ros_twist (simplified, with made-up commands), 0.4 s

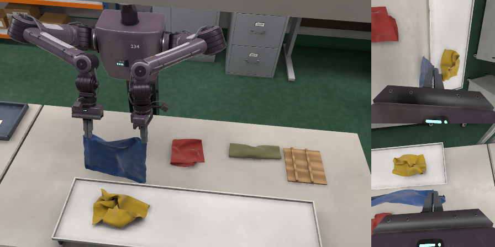R 516 -93 1098, 45 0 -90, 0 -100 0, 3. L 515 130 1095, 32 6 -94, 94 -11 32, 2. Base. Camera 1403 340 2130, -69 -4 -72, -9 100 3

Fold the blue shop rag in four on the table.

right_twist: {linear: {x: 0.015, y: -0.013, z: 0.041}, angular: {x: 0.00, y: -0.06, z: 0.03}}
right_gripper: {position: 0.005}
left_twist: {linear: {x: 0.008, y: -0.004, z: 0.039}, angular: {x: -0.03, y: -0.06, z: 0.28}}
left_gripper: {position: 0.003}
cmd_vel: {linear: {x: 0.000, y: 0.000}, angular: {z: 0.000}}
